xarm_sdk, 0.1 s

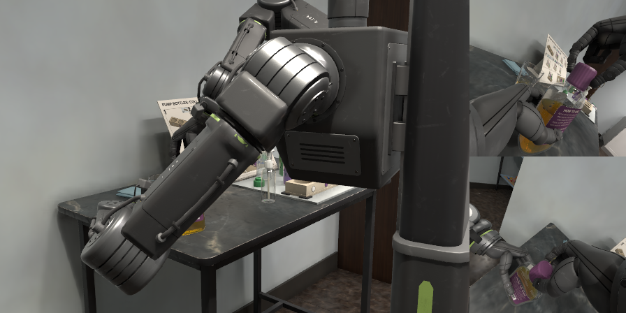R 429 -69 155, -3 4 -100, 99 -11 -4, 24, tips 18 21 104, 21 60 106, 3 55 104, -8 34 48, -18 34 44. L 429 -63 62, -60 -77 -23, -78 62 -3, 38, tips 12 -12 105, 18 -64 105, 3 -62 105, -10 -61 102, -23 -58 92. Base. Camera -190 805 397, 48 -85 -20, -87 -49 -1
right.set_servo_cartesian([429.3, -68.7, 155.3, -177.9, -2.2, 83.7])
right.set_gripper_position(257)
right.move_thumb(18.3, 20.7, 104.3)
right.move_index(20.7, 60.3, 105.6)
right.move_middle(3.4, 55.0, 104.2)
right.move_ring(-8.2, 33.9, 48.4)
right.move_little(-17.9, 33.7, 44.0)
left.set_servo_cartesian([428.7, -62.8, 61.6, -171.7, -76.9, -136.3])
left.set_gripper_position(404)
left.move_thumb(12.3, -12.2, 104.7)
left.move_index(17.8, -63.8, 105.1)
left.move_middle(3.4, -62.4, 105.4)
left.move_ring(-10.3, -61.4, 102.1)
left.move_little(-22.8, -58.5, 91.8)
base.move(0.0, 0.0, 0.0)

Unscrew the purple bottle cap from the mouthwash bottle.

right.set_servo_cartesian([428.7, -69.5, 155.3, -178.7, -3.3, 99.5])
right.set_gripper_position(84)
right.move_thumb(16.2, 59.2, 84.8)
right.move_index(16.8, 34.8, 96.1)
right.move_middle(4.4, 39.5, 97.3)
right.move_ring(-8.2, 34.0, 48.3)
right.move_little(-17.7, 34.2, 43.2)
left.set_servo_cartesian([428.4, -63.2, 61.4, -171.7, -76.9, -136.6])
left.set_gripper_position(240)
left.move_thumb(19.3, -67.9, 72.7)
left.move_index(16.6, -36.0, 96.1)
left.move_middle(4.2, -42.4, 98.4)
left.move_ring(-10.1, -55.5, 101.2)
left.move_little(-22.9, -56.2, 91.8)
